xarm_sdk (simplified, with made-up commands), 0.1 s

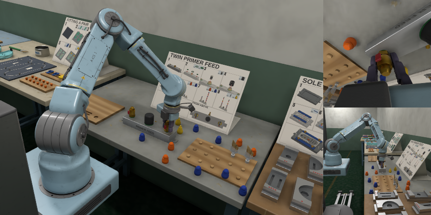R 498 -110 55, 0 0 -100, 37 93 0, 28. Base. Camera -341 -562 662, 76 45 -47, 54 -84 7
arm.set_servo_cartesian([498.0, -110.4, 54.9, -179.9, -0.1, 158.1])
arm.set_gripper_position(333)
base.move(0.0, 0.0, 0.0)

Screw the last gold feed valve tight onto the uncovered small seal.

arm.set_servo_cartesian([498.2, -110.5, 54.9, -179.9, -0.1, 156.1])
arm.set_gripper_position(199)
base.move(0.0, -0.1, 0.0)
